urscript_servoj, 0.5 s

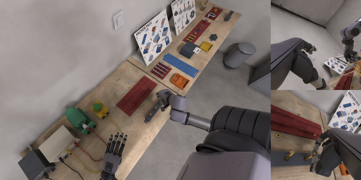R joints -43 27 124 -11 -56 56, 255 -405 895, -4 -2 -100, 87 -50 -2, 9, tips 16 29 108, 22 61 110, 5 45 65, -12 42 58, -27 39 53. L joints -28 -9 116 94 -75 -95, 275 -41 994, 31 -85 -43, -15 40 -90, 96, tips 15 12 123, 26 -105 124, 5 -106 125, -16 -106 122, -40 -102 103. Torso joints 576. Base. Head -52 63. Camera 199 -49 1669, 28 -36 -89, -78 -62 0
servoj([-0.7451, 0.4706, 2.1562, -0.1933, -0.9845, 0.9826]) # right
rq_move(231) # right
set_thumb([0.016, 0.029, 0.108]) # right
set_index([0.022, 0.061, 0.110]) # right
set_middle([0.005, 0.045, 0.065]) # right
set_ring([-0.012, 0.042, 0.058]) # right
set_little([-0.027, 0.039, 0.053]) # right
servoj([-0.4902, -0.1654, 2.0322, 1.6487, -1.3047, -1.6638]) # left
rq_move(0) # left
set_thumb([0.015, 0.012, 0.123]) # left
set_index([0.026, -0.105, 0.124]) # left
set_middle([0.005, -0.106, 0.125]) # left
set_ring([-0.016, -0.106, 0.122]) # left
set_little([-0.040, -0.102, 0.103]) # left
set_torso([0.576])
set_base([0.000, 0.000, 0.0000])
set_head([-0.9002, 1.0988])

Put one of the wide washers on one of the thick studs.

servoj([-0.7440, 0.4684, 2.1530, -0.1942, -0.9819, 0.9809]) # right
rq_move(230) # right
set_thumb([0.015, 0.028, 0.108]) # right
set_index([0.022, 0.062, 0.110]) # right
